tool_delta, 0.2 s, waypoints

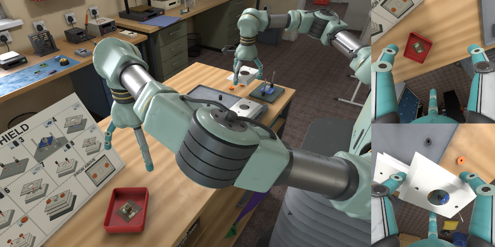R 234 528 985, 0 100 0, 64 0 77, 116, tips 0 -66 147, 58 32 147, -58 32 147. L -145 435 459, 0 100 0, 54 0 84, 142, tips 0 82 147, 71 -41 147, -71 -41 147. Base. Camera 655, -3 62 78, 100 5 0

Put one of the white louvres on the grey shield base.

R463554493500499500485t500504501i492498501m508498501 L500500500 B500500500
